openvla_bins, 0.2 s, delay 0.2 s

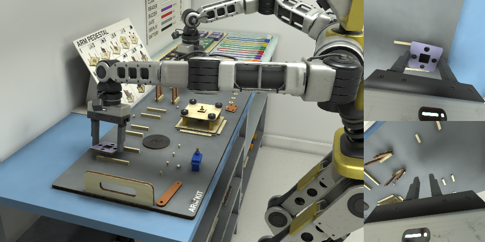R 32 -184 1474, -1 90 44, 55 -37 75, 25. L -210 67 1083, -8 96 25, -92 -17 36, 71. Base. Camera 588, 1 -90 -44

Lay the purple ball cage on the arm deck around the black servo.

128 128 128 128 128 128 58 160 103 141 134 126 126 134 128 128 128
